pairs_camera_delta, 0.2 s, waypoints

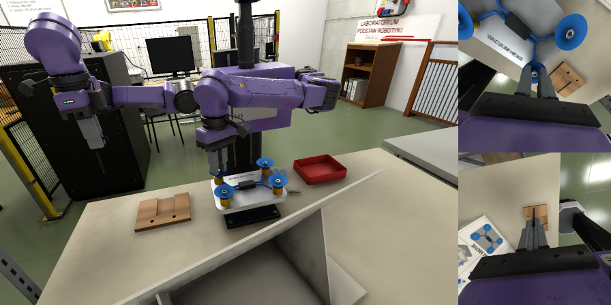R -309 -25 502, 7 87 49, -26 -46 85, 5. L -30 42 594, 3 89 46, -75 32 -57, 17. Camera 1254, -7 -87 -49

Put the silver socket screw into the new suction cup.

R: position x=-1 y=+1 z=+0 rotation rx=+0.1 ry=+0.0 rz=+0.0 grip=-5 | L: position x=+0 y=-2 z=-2 rotation rx=+0.0 ry=-0.1 rz=-0.2
